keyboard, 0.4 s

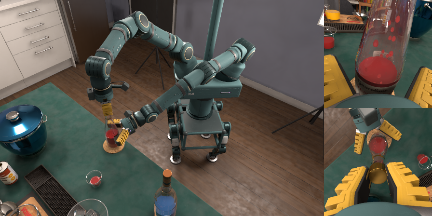R -211 632 645, 0 100 0, 33 0 -94, 22. L -215 792 643, -85 18 -50, -51 0 86, 87. Camera 869, 1 70 72, 100 -2 0

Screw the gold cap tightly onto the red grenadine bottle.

R> x16 L> a1 f1 s1 x40
